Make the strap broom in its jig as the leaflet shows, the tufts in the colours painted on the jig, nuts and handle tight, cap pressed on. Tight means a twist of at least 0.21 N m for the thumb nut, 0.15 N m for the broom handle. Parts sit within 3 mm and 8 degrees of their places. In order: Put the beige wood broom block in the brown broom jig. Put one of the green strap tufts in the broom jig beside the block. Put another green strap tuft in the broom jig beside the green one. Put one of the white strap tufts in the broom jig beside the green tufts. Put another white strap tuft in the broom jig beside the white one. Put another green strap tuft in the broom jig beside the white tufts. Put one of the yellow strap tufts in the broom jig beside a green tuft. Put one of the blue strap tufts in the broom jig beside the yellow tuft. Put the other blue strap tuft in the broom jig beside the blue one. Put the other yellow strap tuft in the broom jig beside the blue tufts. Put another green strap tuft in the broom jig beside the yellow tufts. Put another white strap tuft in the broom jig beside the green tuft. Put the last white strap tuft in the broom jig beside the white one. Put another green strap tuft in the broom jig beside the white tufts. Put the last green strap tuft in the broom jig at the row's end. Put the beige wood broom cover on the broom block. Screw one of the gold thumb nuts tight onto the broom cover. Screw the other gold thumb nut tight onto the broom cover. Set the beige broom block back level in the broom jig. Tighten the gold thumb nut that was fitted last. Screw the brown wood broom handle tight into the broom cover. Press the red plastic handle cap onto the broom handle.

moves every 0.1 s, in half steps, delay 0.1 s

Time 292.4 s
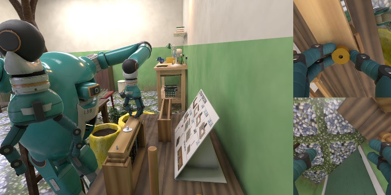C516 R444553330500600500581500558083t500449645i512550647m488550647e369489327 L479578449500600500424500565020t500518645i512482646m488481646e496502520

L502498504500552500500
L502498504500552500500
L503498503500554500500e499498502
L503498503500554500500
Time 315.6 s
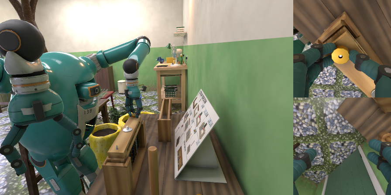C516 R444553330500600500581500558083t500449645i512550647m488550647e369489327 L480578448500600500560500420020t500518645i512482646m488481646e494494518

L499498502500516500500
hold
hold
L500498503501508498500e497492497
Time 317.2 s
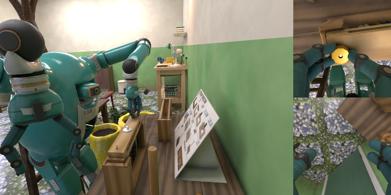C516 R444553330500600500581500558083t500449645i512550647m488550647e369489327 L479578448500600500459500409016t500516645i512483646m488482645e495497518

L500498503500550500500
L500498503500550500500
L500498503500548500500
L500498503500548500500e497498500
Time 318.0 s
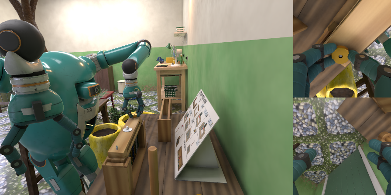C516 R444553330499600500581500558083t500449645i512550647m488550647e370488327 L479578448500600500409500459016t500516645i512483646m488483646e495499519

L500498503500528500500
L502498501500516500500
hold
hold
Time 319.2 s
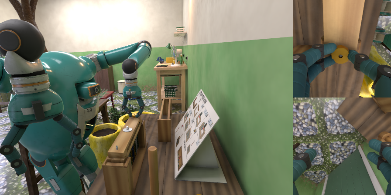C516 R444553330500600500581500558083t500449645i512550647m488550647e369488327 L479578449500600500402500518016t500516645i512483646m488483646e495500519

L500496503500548500500
L502496501500550500500
L502498501500550500500
L502498501500550500500
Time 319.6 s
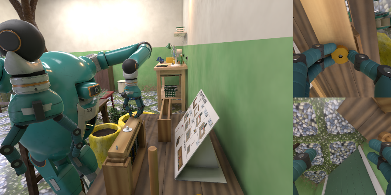C516 R444553330500600500581500558083t500449645i512550647m488550647e370488327 L479578449500600500415500552016t500516645i512483646m488482646e496502520

L500498503500548500500
L500496503500548500500e499496502
L500496503500550500500
L502498501500550500500
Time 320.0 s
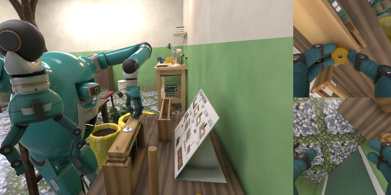C516 R444553330500600500581500558083t500449645i512550647m488550647e370488327 L479578449500600500443500582016t500516645i512483646m488482646e496502520

L502498501500550500500
L502498501500550500500
L502498501500550500500
L500498500501548498500
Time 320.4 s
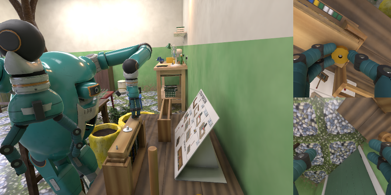C516 R444553330500600500581500558083t500449645i512550647m488550647e370488327 L479578449500600500476500597016t500516645i512483646m488482646e496504521

L500498500501538498500
L500498500500528500500e499494502
L500498500499516502500
hold
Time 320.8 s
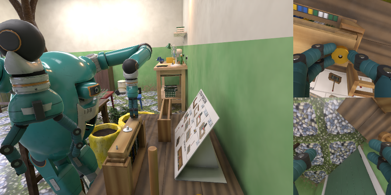C516 R444553330500600500581500558083t500449645i512550647m488550647e369488327 L479578449500600500497500600016t500516645i512483646m488482646e496504521

L499498502500502500500
hold
Lt500487495i500511496m500510496
Lt500496499i500504499m500503499
Lt500501500i500499500m500499500
Lt500502500i500498500m500498500
Lt500503500i500497500m500497500
Lt500504500i500497500m500496500
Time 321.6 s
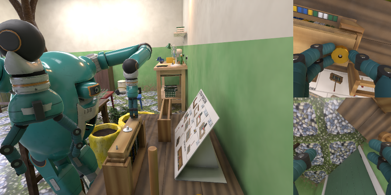C516 R444553330500600500581500558083t500449645i512550647m488550647e370488327 L479577450500600500498500600020t500518645i512480647m488480646e496504521

Lt500510500i500492500m500491500
Li500493500m500490500
Lm500494500
Lt500503500m500499500
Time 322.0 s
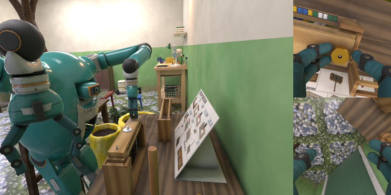C516 R444553330500600500581500558083t500449645i512550647m488550647e370488327 L479577450500600500498500600038t500527645i512473647m488471646e496504521

hold
hold
L501500498500484500500
L501500498500464500500
L501502498500444500500
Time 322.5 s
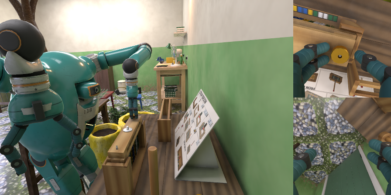C516 R444553330500600500581500558083t500449645i512550647m488550647e370488327 L479577449500600500490500599040t500529645i512472647m488472646e496504521

L500502497500430500500
L500502497500422500500e501492496
L501500498500420500500
L500500500500422500500
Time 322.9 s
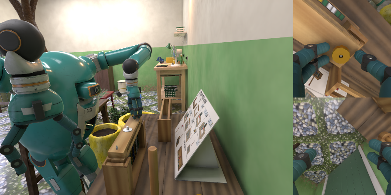C516 R444553330499600500581500558083t500449645i512550647m488550647e370489327 L479578449500600500442500581039t500529645i512473646m488472646e496503520

L500500500500424500500
L500500500500436500500
L500500500500454500500
L500500500500476500500e497492497
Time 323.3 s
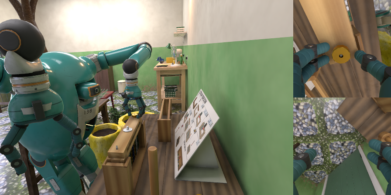C516 R444553330500600500581500558083t500449645i512550647m488550647e369489327 L479578449500600500410500543040t500529645i512472646m488472646e496502520

L500500500500492500500
hold
hold
Lt500496500i500504500m500503500
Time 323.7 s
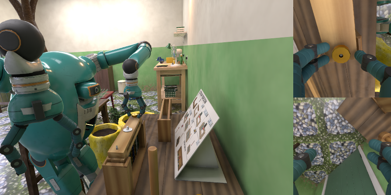C516 R444553330499600500581500558083t500449645i512550647m488550647e370488327 L479578449500600500407500536040t500529645i512472646m488472646e496501520

Lt500495500m500504500
Li500505500m500504500
Lt500495500i500505500m500504500
Lt500495500i500504500m500504500
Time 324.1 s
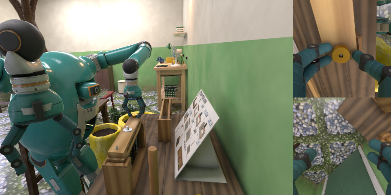C516 R444553330500600500581500558083t500449645i512550647m488550647e370488327 L479578449500600500407500536032t500524645i512476646m488475646e496501520

Li500504500m500504500
Lt500495500i500504500m500504500
Lt500500501i500504500m500504500
L501500498t500501500i500499500m500504500
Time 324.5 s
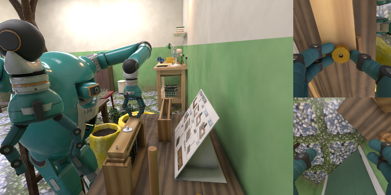C516 R444553330500600500581500558083t500449645i512550647m488550647e370488327 L479578449500600500407500537023t500520646i512480647m488480646e496501520

Lt500498499i500501499m500499500
Lt500485494i500510496m500508497
L500500500500502500500t500473487i500520492m500517493
L500500500500510500500t500469484i500523491m500522491
L501500498500522500500i500523490m500522491
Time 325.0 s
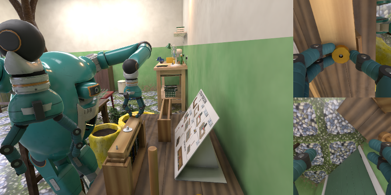C516 R444553330500600500581500558083t500449645i512550647m488550647e370488327 L479578449500600500407500538020t500518645i512481646m488482646e496501520

L500498500498536499500t500469483i500525489m500523490
L500498500498544499500t500468482i500526489m500524490
L501498498500540500500
L501498498502532501500
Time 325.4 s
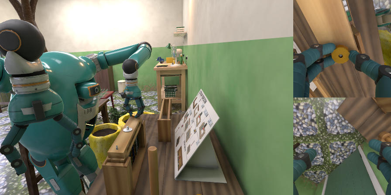C516 R444553330500600500581500558083t500449645i512550647m488550647e370488327 L479578449500600499420501560019t500518645i512482646m488482646e496502520

L501500498500518500500
hold
hold
L501498498500512500500
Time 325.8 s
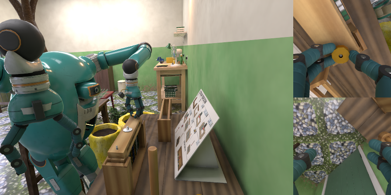C516 R444553330500600500581500558083t500449645i512550647m488550647e369488327 L479578449500600500427500569019t500518645i512482646m488482646e496503520

L501498498500524500500
L500500500500536500500
L500500500500544500500
L500500500500542500500e501496498
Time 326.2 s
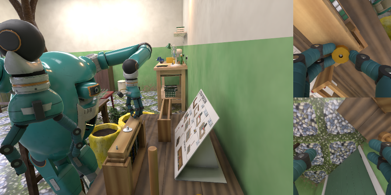C516 R444553330500600500581500558083t500449645i512550647m488550647e370488327 L479578449500600500439501579019t500518645i512482646m488483646e496503520

L500500500500532500500
L500500500500518500500
hold
hold
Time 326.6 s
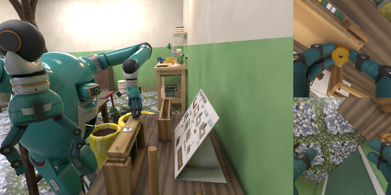C516 R444553330500600500581500558083t500449645i512550647m488550647e369489327 L480578449500600499458501591019t500518645i512482646m488482646e496503521

hold
L501500498502512501500
L501500498502524501500
L500500500500536500500
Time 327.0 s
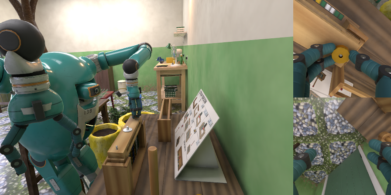C516 R444553330500600500581500558083t500449645i512550647m488550647e369489327 L480578449500600500465500594019t500518645i512482646m488483646e496503520

L500500500500546500500
L500500500500542500500
L501500498500532500500
L500500500500518500500
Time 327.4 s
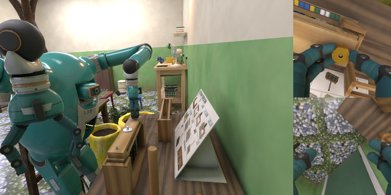C516 R444553330500600500581500558083t500449645i512550647m488550647e370489327 L480578449500600499492501600019t500518645i512482646m488483646e496504521

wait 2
Lt500475488i500521492m500518493
Lt500491497i500507498m500506498
Lt500501500i500499500m500499500
Lt500502500i500498500m500498500
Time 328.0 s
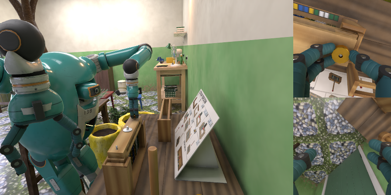C516 R444553330500600500581500558083t500449645i512550647m488550647e369489327 L480578449500600499494501600019t500518645i512481646m488482646e496504521

L500500500t500503500i500497500m500497500
Lt500503500i500496500m500496500
Lt500511500i500489500m500489500
Li500491500
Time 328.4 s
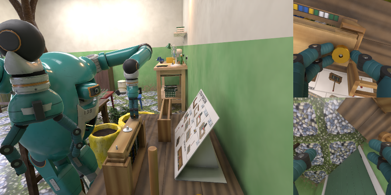C516 R444553330500600500581500558083t500449645i512550647m488550647e370489327 L480578449500600499495501600026t500522645i512478646m488479646e496504521

hold
hold
hold
hold
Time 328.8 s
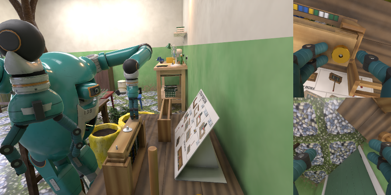C516 R444553330500600500581500558083t500449645i512550647m488550647e370489327 L480578449500600500495500600046t500532645i512469646m488469646e496504521

R505498507500496500500t500505501i500496500m500496500 L500492500
R514498514500490500500t500513501i500488500m500488500 L500480500
R530496527500480500500i500488500m500488500 L501462498
R546494539500470500500i500488500m500488500 L501446498e490464502
R560490553500460500500i500495500m500495500 L502436504
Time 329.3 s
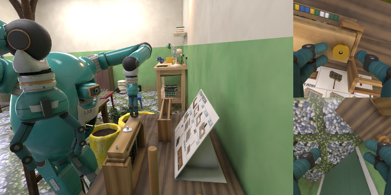C516 R447552333500600500577500564065t500459646i512541647m488541647e373490326 L480573449500600499495501600046t500532645i512469646m488469646e496502521

R571486562500454500500t500504500i500495500m500495500 L501436511
R574486567500450500500t500505500i500495500m500496500 L501450524500494500500
R579484568501446498500t500503499i500498500m500498500 L501464540500486500500
R578486565501446498500t500513497i500490498m500489498 L502480558502478501500
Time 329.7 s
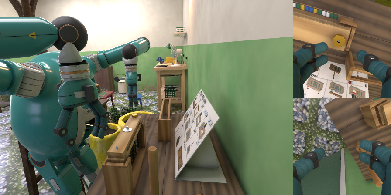C516 R463549347499600500547500588052t500465646i512534647m488534647e397499320 L480560453500600499492501600046t500532645i512469646m488469646e493494528

R581490562500446500500t500506499i500496500m500496500e611526512 L502490574502474501500
R583498556500444500500t500514497i500490498m500490498 L504494588500470500500
R586508549498442499500t500495501i500503501m500504501 L505494596500466500500
R585522538500442500500 L504500601502466501500
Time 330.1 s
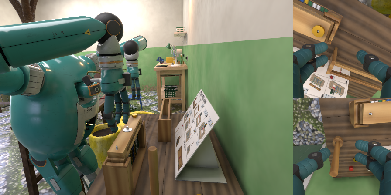C516 R481548359500600500507500600034t500476644i512527646m488526646e420505324 L481557469501600499472501596046t500532645i512469646m488469646e486492547

R586520528501440498500 L505490599500466500500
R585526519500440497500 L505488599500466500500
R586534515498440499500 L505490599502466501500
R587540506498440499500 L505492599502466501500
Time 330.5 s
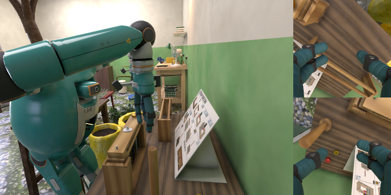C516 R500553365499600500464499593047t500468645i512531647m488532647e437511332 L482556491500600499448501586046t500532645i512469646m488469646e471493568

R590546500500438497500 L508492596502468501500
R587546498500438497500e557518544 L506492582500472500500
R584546498500438497500 L504492565501476498500e436500538
R574546498498438499500 L502494545503484500500
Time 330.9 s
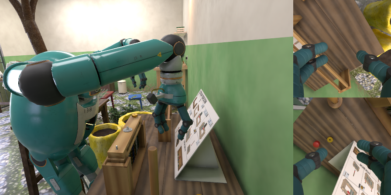C516 R518563365499600500426499568047t500467645i512531647m488532647e451516342 L484554510500600499430501572046t500532645i512469646m488469646e455493580

R564544497500442497500 L503492528500490500500
R551560497500458497500
R542576498500474497500
R532582498498482499500 L500500500
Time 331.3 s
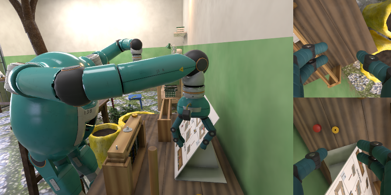C516 R531574365499600500407499537047t500467645i512531647m488532647e459522352 L484553515500600499426501567046t500532645i512469646m488469646e451493582

R524584499498482499500
R516584500500484497500
R510584498501488498500e507534523
R505572497500492500500
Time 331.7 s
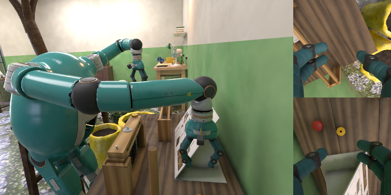C516 R536593365500600500403500525047t500467645i512531647m488532647e462530358 L484553515500600499426500567046t500532645i512469646m488469646e451493582

R501560498
R498560499
R500554497
R501540498
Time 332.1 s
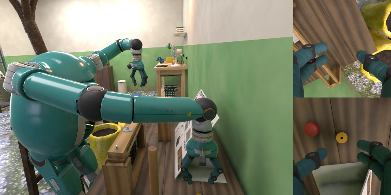C516 R536606364499600500403499523047t500467645i512531647m488532647e463536362 L484553515500600499426500567046t500532645i512469646m488469646e451493582

R500526500
R500512500
hold
hold
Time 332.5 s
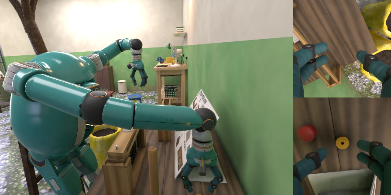C516 R536611364500600500403500523047t500467645i512531647m488532647e463538363 L484553515500600499426500567046t500532645i512469646m488469646e451493582

hold
R500508500
R500516500
R500524500
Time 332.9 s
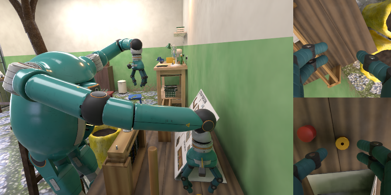C516 R536612364500600500403500523047t500467645i512531647m488532647e463539363 L484553515500600499426501567046t500532645i512469646m488469646e451493582

R501526498
R502528501
R502528501
R500524500
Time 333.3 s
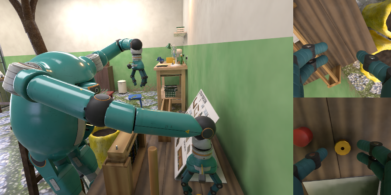C516 R536618364500600500403500523047t500467645i512531647m488532647e464542368 L484553515500600499426500567046t500532645i512469646m488469646e451493582

R500520500
R500514500
R500510500
R500506500
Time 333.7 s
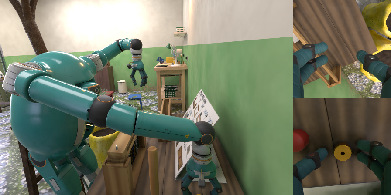C516 R536622364500600500403500523047t500467645i512531647m488532647e464543370 L484553515500600499426500567046t500532645i512469646m488469646e451493582

hold
hold
R500502503t500504500i500495500m500495500
hold
R500502503t500504500i500495500m500495500
